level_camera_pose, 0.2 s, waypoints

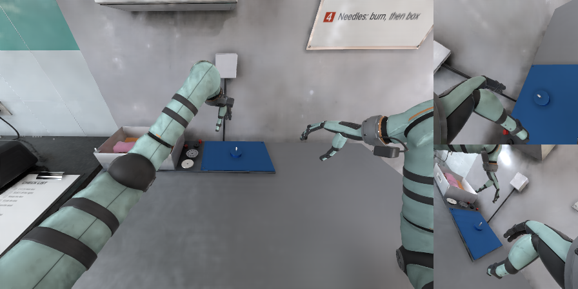R 279 260 328, -25 94 21, -39 -30 87, 62, tips 13 2 105, 18 77 105, 3 77 105. L 24 266 482, 0 100 0, -47 0 -88, 81, tips 13 10 103, 18 -89 104, 3 -89 105. Base. Head 1 27. Camera 447, 0 61 80, 100 1 0
R570565332475594521461470587062t500500500i500500500m500500500 L506567371500600500453500412081t500500500i500500500m500500500 B500500500 E500500

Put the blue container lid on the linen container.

Rm500501500 L509569371t500497501i500503501m500502500 E501500
